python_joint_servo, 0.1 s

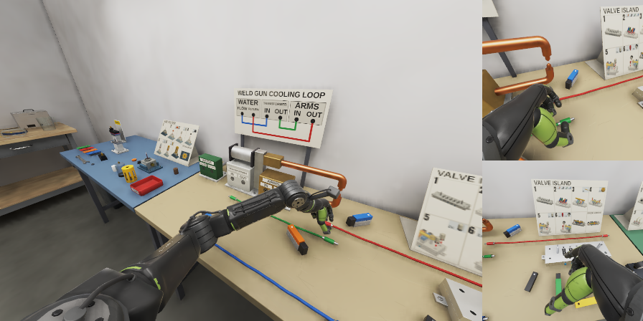R joints 55 86 -33 119 86 -74 71, 434 -335 211, 9 50 -86, 89 -42 -16, 72, tips 15 -12 123, 15 106 124, 6 44 75, -10 40 66, -21 39 60. L joints 58 24 -50 88 49 -63 59, 604 16 88, 0 -56 -83, -100 1 0, 19, tips 17 -22 106, 17 -69 107, 6 -44 73, -10 -40 66, -21 -39 59. Torso joints 381. Base. Head 34 25. Camera 99 49 532, 75 50 -43, 56 -83 0
right.servo_j([0.963, 1.497, -0.573, 2.085, 1.501, -1.295, 1.237])
right.gripper.move(0.072)
right.move_thumb(0.015, -0.012, 0.123)
right.move_index(0.015, 0.106, 0.124)
right.move_middle(0.006, 0.044, 0.075)
right.move_ring(-0.010, 0.040, 0.066)
right.move_little(-0.021, 0.039, 0.060)
left.servo_j([1.018, 0.413, -0.872, 1.534, 0.855, -1.108, 1.033])
left.gripper.move(0.019)
left.move_thumb(0.017, -0.022, 0.106)
left.move_index(0.017, -0.069, 0.107)
left.move_middle(0.006, -0.044, 0.073)
left.move_ring(-0.010, -0.040, 0.066)
left.move_little(-0.021, -0.039, 0.059)
torso.move(0.381)
base.move(0.000, 0.000, 0.000)
head.move(0.590, 0.445)

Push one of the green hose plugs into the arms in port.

right.move_index(0.016, 0.106, 0.124)
right.move_middle(0.006, 0.043, 0.075)
right.move_ring(-0.010, 0.040, 0.067)
left.servo_j([1.001, 0.408, -0.876, 1.511, 0.847, -1.079, 1.018])
left.gripper.move(0.014)
left.move_thumb(0.017, -0.027, 0.105)
left.move_index(0.017, -0.064, 0.106)
left.move_middle(0.006, -0.044, 0.074)
left.move_ring(-0.010, -0.040, 0.065)
left.move_little(-0.021, -0.039, 0.058)
